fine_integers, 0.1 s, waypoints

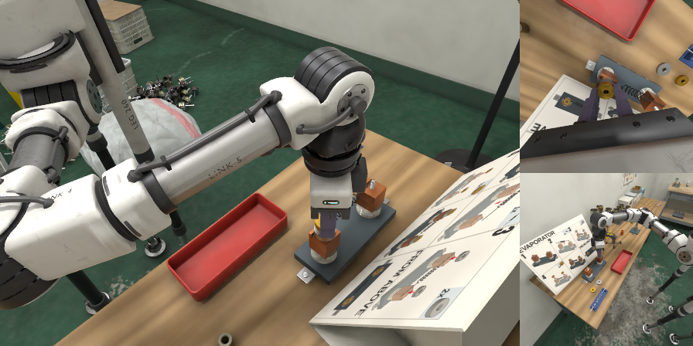R 722 91 106, 0 0 -100, -51 86 0, 27. Camera 870 -200 527, -48 53 -70, 80 60 -10
72214,9106,10567,-8299,30249,50,2689

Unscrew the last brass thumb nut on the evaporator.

72172,9045,10521,-11014,29401,163,4189
